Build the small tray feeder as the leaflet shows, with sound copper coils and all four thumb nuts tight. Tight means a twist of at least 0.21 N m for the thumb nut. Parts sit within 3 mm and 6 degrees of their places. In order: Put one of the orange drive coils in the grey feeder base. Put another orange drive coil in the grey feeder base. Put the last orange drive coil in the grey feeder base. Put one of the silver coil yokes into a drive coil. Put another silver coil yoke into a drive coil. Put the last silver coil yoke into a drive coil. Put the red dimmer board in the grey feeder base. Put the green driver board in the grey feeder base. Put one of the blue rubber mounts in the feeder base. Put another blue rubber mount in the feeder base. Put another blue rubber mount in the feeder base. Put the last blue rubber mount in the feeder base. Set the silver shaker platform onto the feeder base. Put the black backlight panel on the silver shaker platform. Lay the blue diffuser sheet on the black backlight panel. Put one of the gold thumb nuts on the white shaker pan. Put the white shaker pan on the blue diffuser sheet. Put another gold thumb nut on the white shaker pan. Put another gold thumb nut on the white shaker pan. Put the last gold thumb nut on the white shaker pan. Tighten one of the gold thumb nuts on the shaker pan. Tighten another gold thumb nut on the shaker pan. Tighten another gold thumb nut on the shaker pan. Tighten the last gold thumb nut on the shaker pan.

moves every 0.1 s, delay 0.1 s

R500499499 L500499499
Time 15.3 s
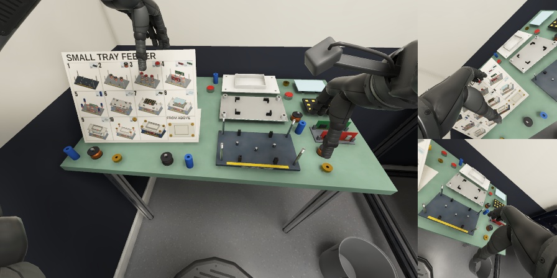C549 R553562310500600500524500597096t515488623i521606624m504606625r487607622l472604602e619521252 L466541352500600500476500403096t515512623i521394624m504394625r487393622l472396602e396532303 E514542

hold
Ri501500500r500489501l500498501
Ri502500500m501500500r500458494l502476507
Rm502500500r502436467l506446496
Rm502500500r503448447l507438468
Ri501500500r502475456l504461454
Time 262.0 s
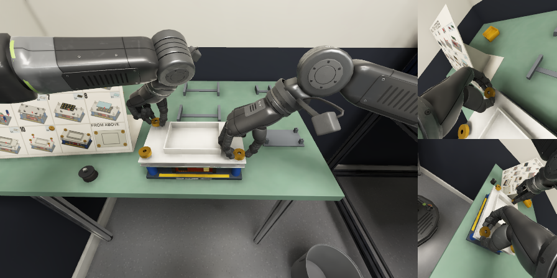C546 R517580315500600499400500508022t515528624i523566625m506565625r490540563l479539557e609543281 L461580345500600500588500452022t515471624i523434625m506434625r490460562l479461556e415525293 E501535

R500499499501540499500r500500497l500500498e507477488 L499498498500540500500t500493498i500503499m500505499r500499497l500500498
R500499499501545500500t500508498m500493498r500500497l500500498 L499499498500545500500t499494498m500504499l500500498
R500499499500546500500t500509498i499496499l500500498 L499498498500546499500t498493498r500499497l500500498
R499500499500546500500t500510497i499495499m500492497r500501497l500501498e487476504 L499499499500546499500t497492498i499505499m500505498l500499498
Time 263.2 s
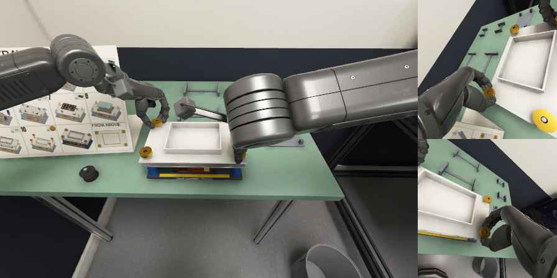C546 R517580315500600500538500593022t513528624i524566626m506565625r490542556l478541551e588518287 L461580345500600500428500430022t516471624i523433626m506436625r490457556l478458551e385536277 E501535

R499499499500551500500t504510498i499496499r499501500e449469498 L501499498500552500500t498492498i500508498m500504499
R499498499500554500500t503504499i500498500m500497499e453479499 L501499497499555499500t499496499i500504499m500501500e528522527
R499499500500556500500t502499500i500501500m499500500r500499500e457487500 L502499496499557500500t501500500i500501500m500499500
R499499500500529501500t503498500i500502500m499501500r501499500 L503499495499531500500t502503501i499500500m501497500
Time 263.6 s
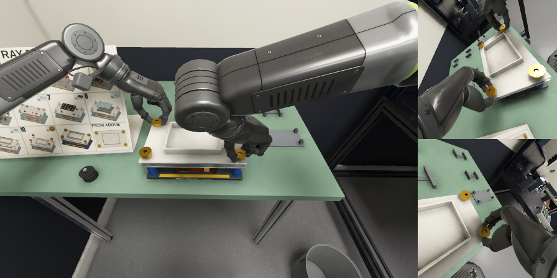C546 R517580315501600499594499534024t510527624i524565625m506566626r490543556l478541551e564507288 L460580346500600501400500506019t513469623i524430626m505439624r490457556l478458551e395548287 E501535

R500498499500485501500t503499500i500503500m500501499 L502498493499486500500t501504501i499500500m501495501
R501499496500455501500t501498500i500503500m500501499e527497493 L500498495499456500500t501502500i500498500m500496500
R500499497500448500500t500497500i500504500m500502499e535498491 L500498497500448500500t501503500i500497500m500497500
R500499499500449500500t500497500m500503500 L501500499500449500500m500498499
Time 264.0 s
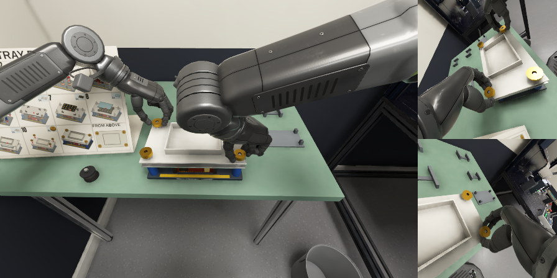C546 R517580315501600500572500570029t513525624i524569625m506568625r491542556l478541551e572505286 L461580345499600500406499466028t514473624i523430626m506430626r490457556l478458551e388547282 E501535

R501499501500452501500 L501499500500451499500t500502500i500498500
R502499500500453501500 L502499500500452499500
R502499499500454501500m500501500r500500501l500499501 L502498499501453500500t500501500r500501502l500501501
R502499498500453500500t501500500r500498503l501498503 L502498498500452500500t500501500i500501499r500503503l501503503e510491508
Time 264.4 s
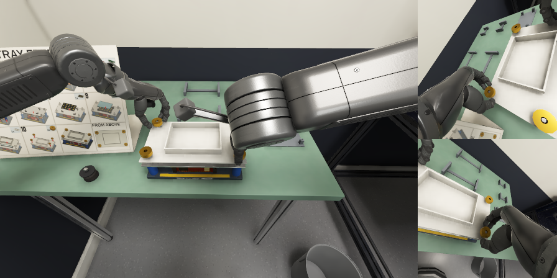C546 R517580315501600500512500599033t512523624i524571625m506570625r491542557l478541551e590511282 L461580345500600500449500414031t514475624i523428626m506430625r490457556l478459551e385541278 E501535

R502500499500452500500t502500500r499499506l500498505 L502498499500451500500t500502500r500502506l501502505
R501499500500451501500r499499504 L502499500500451500500r500501504
R501499500499455501500m501500500r499500503l500500502 L501499500500454500500i500501500m500499501r500500503
R501499500500471501500r500500502l501500502e519514491 L501499499500470501500t501500500r500500502l500499503
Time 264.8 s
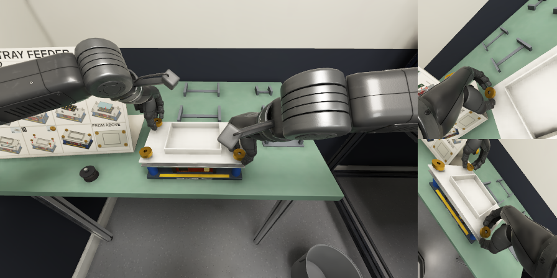C546 R517580315501600500453501588033t514523624i524571625m506571625r490541562l478539556e604519278 L461580345501600500507500400032t514477624i523429625m506430625r490459561l479461555e390539283 E501535

Rr500500502 L500499499500488501500r500500502
R499498499500498501500r500500502 Lr500500502l500500503
Rr500500502l500500502 L499499498r500500502
R500499499r500500502 Lr500500502
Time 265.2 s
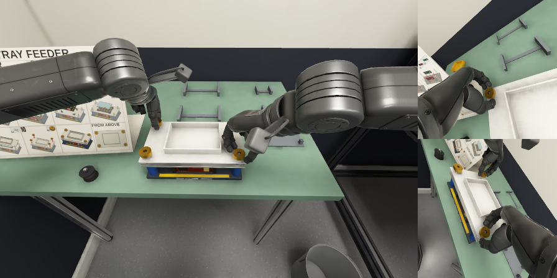C546 R517580315500600500438500578033t514523624i524571625m507571625r490541564l479539558e609522275 L461580345500600500525500403033t515477624i523430626m506429626r490460564l479460559e395537286 E501535

Lr500500502
hold
hold
R501500498
hold
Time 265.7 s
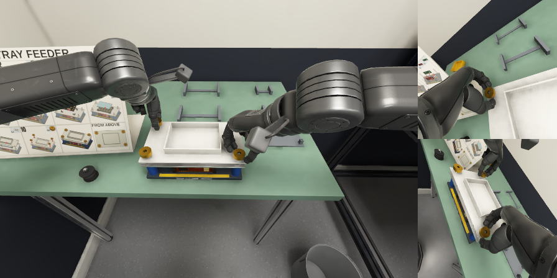C546 R517580315500600500438500579033t514523624i524571625m507571625r490541565l479539559e609523275 L461580345500600500525500403033t515477624i523430626m506429626r490460566l479461559e395537286 E501535

hold
hold
R500500499 L500500499
R500502499t501502500i500497500m500497500 L500501499t500498500i500503500m500503500
Rt501504500i500495500m500495500 L500501499t500495500i500506500m500506500
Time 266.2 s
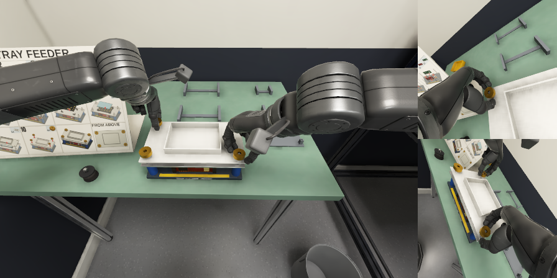C546 R517581315500600500438500579032t514523624i524571625m507571625r490541565l479539559e609523275 L461581345500600500525500403032t515476624i523430626m506430626r490460566l479461559e395538286 E501535

Ri500495500m500495500
Rt500503500i500495500m500495500 Lt500496500i500506500m500506500
R500499498t500503501i500499500m500499500 L500499498t500499500i500502499m500501499
Rt500504499i499497499m500497499 Lt501488497i499507498m500506497r500500499l500500499
Rt502517495i498491497m499491496r500500498l500501498 Lt502475491i498513495m500512494r500500497l500500497
Rt503528489i498484495m499485494r500500497l501500497 Lt503468487i498518494m499516493l501500497
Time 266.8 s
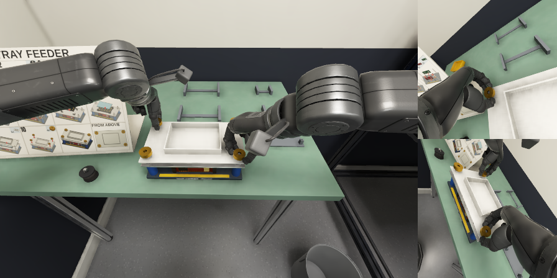C546 R517581315500600500438500579024t515528624i524566625m507567626r490541565l479539559e609523275 L461581345500600500525500403023t516472624i524434626m506434625r490460565l478461559e395538286 E501535

R500499499500503499500t503530488i498483495m499484493 L500499499500503500500m499516493r500500497
R500499499500519499500t503530488i498482494m499483493r500500497l501501498e491502510 L500499499500519500500i497518494m499517493r500500497l501499498
R500499499500537499500t502527490i498484495m499484494r500500497l501501498 L499499499500537500500l500500498
R500499499500547500500t504528489m499483493l500500498 L499499499500547500500i497518494r500500497l500500498e474512480
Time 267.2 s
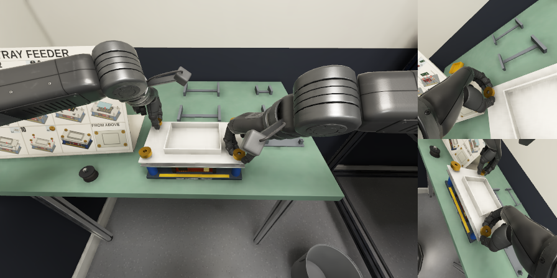C546 R517581315500600500453501588020t513530624i524564625m506566625r490541562l479540556e605522279 L461581345500600500507500400020t519470624i523435625m505436625r491460562l479460555e390540283 E501535

R501499499500549500500t507530488i497485495m499482492r500500497l500500498 L500499498500549499500t497470487m500513494r499500497l500500498
R502499499500550499500t510530487i497487495m499481491l500500498e454477518 L502499498500550499500
R503499499500547499500t512530488i497488496r500501497l500501498 L504498497500547499500t494472488i498523492m501509496r500499497l500499498
R503499499501531499500t515529488i496488495m500481492l500501498 L505498497501531499500
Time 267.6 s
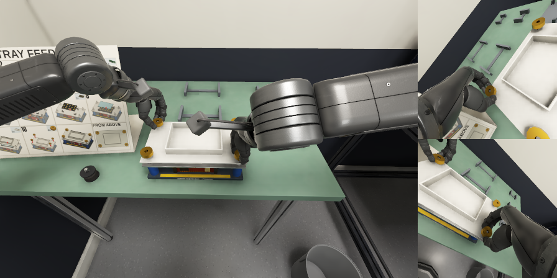C546 R517581315500600499511501599018t507531623i525561625m505566625r490541559l479540554e593516284 L460581345500600500450499413018t523468623i522430626m505441623r490460559l479460553e385543278 E501535

L506498496500515499500t489473489i501524492m501505498l500499498
R504498497500503500500t518530488r500501499l500501499 Lt486473488m500503498r499499499l500499499
L507498495499503500500t485473488
Lt496476490i501527491m500502499r499498499
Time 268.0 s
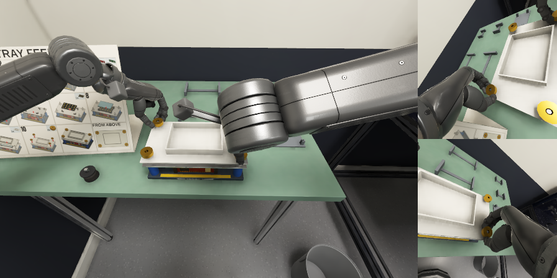C546 R517581314500600500536500593017t507531623i525561624m505567625r490542557l478541552e586513286 L460581345500600501430501429012t512464622i521430627m506444622r490459556l478459551e385546277 E501535

Rt518530487i496487495r499501499 Lt510483493i500522493m500505497
Rt510516496i498494498m500490497r500501499 Lt511489496i499519494m500504498r500499500
Rt499500500i500499500m500499500r500499500 Lt509502502i500510497m500497501r500501502l501502502
R504499498t499499500i500501500m500501500r500499501 Lt506516505i501500499m500488503r500502505l500501504
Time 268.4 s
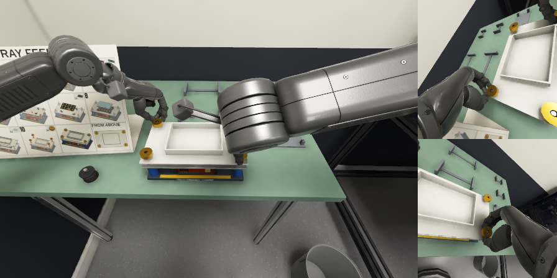C546 R517581314500600500536500593019t509530623i525561625m505567626r490543556l478542551e586513285 L460581346500600501430501429002t506455618i521433626m506444622r490457556l478458551e385545277 E501535

Rt499499500i500502500m500501500 Lt506521505i502497499m500486503r500502509l500502505
Rt500499500i499502500m500502500 L507498492t508521505i502497499l500501504
Rt500498499i499501499m500503499 Lt511514502i502497499m500495501
Rt503494500i499503499m500504499r500500502l501498502 Lt504505501i501499500r500500502l501500502
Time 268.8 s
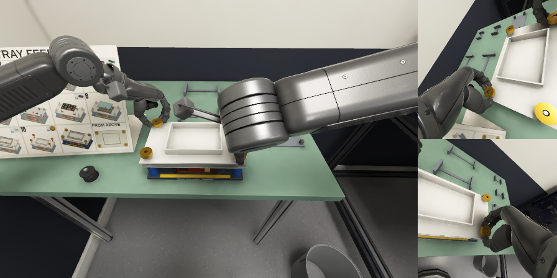C546 R517581315500600501537499593024t507529623i526567626m505569626r490542557l478542551e585513286 L461581344500600500428500430032t513477624i523430625m506431625r490460565l478461557e385546278 E501535

Rt505495501i498503500m501502500r500498503l501498503 Lt501499500
Rt506496501i498504500m501500500r500499506l500498506 Lt498497500l501500502
Rr500499504 Lt499497500
R501499499500490500500t503500500i499501500l500499503 L501498499500490500500
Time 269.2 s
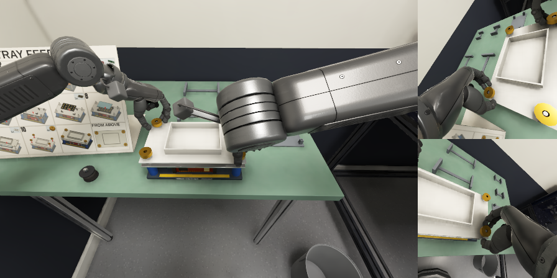C546 R517581315500600500537500593032t512523624i524570625m506571625r490540560l479539555e584513286 L461581345500600500428500430034t516478624i524429625m506430625r490460566l479461558e385546278 E501535

R501499499500471500500r500500502l501500502 L501499499500471501500l500500501e503489501
R501499499500457500500r500500502 L502499499500457501500
R502499499500452501500r500500502l500500502e546521482 L503498498500452500500
R502499500500451501500r500500502l500500501 L502499499500451500500
